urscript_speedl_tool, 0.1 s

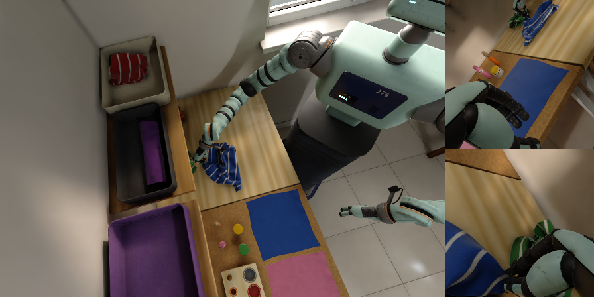R -165 918 333, 0 100 0, -80 0 -60, 0, tips 12 31 105, 18 42 105, 3 42 106. L 421 813 76, 0 100 0, 100 0 -2, 24, tips 12 -21 105, 18 -58 106, 3 -58 106. Base. Camera 955, -6 92 40, 100 7 0

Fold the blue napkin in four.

speedl(in_tool([-0.008, -0.095, -0.061, 0.01, -0.01, 0.14]), a=5) # right
rq_move(255) # right
set_thumb([0.000, 0.000, 0.000]) # right
set_index([0.000, 0.000, 0.000]) # right
set_middle([0.000, 0.000, 0.000]) # right
speedl(in_tool([0.000, 0.000, 0.000, 0.00, 0.00, 0.00]), a=5) # left
rq_move(180) # left
set_thumb([0.000, 0.000, 0.000]) # left
set_index([0.000, 0.000, 0.000]) # left
set_middle([0.000, 0.000, 0.000]) # left
set_base([0.000, 0.000, 0.00])
